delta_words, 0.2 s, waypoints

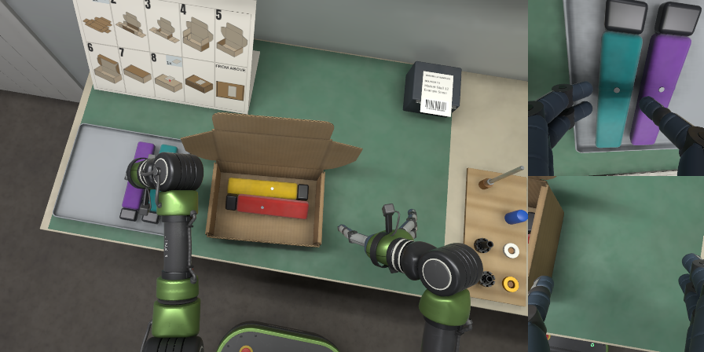R 251 863 122, 8 87 49, 98 -17 13, 126, tips 0 -75 145, 12 74 146, -12 74 147. L -250 943 231, -11 99 9, -98 -12 16, 48, tips 0 33 145, 12 -32 146, -12 -32 147. Base. Camera 1760, 1 97 26, 100 -1 0

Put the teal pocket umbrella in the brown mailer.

R right 0t500500500i500500500m500500500 L down 6 away 2 tipaway 0 close 8t500494499i500504499m500505499 B500500500
